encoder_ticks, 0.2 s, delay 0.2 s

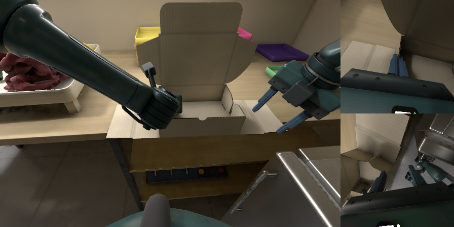R joints 109 77 -87 128 -75 89 -70, 360 -266 93, 18 19 -97, -81 -52 -25, 61. L joints 126 4 -125 116 -126 69 -54, 494 1 50, 82 0 -57, 0 -100 0, 2. Torso joints 259. Base. Head -4 42. Camera 113 -6 343, 74 -5 -67, -7 -100 0
3287,2922,1063,3505,1197,3063,1254,61,3480,2093,621,3371,615,2834,1431,2,259,0,0,2048,2002,2525

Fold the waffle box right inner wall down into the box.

3290,2996,1078,3577,1119,3073,1097,66,3478,2088,619,3369,610,2839,1436,0,258,0,0,2048,2002,2525
